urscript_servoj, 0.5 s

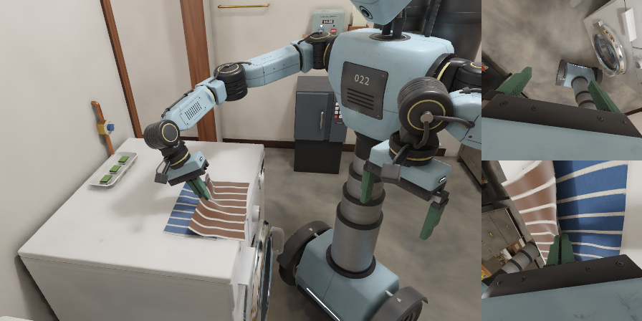R joints 82 16 -92 42 112 -90 -22, 548 -137 888, -31 30 -90, 65 -63 -43, 2. L joints 93 65 -78 118 98 -102 55, 375 298 1040, 0 0 -100, 0 -100 0, 110. Torso joints 271. Camera 838 515 1448, -45 -71 -54, -82 56 -5
servoj([1.4249, 0.2860, -1.6027, 0.7317, 1.9509, -1.5741, -0.3823]) # right
rq_move(250) # right
servoj([1.6201, 1.1311, -1.3688, 2.0678, 1.7089, -1.7771, 0.9542]) # left
rq_move(0) # left
set_torso([0.271])

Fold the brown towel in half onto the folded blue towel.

servoj([1.4362, 0.2561, -1.6233, 0.6360, 1.8892, -1.5555, -0.4426]) # right
rq_move(255) # right
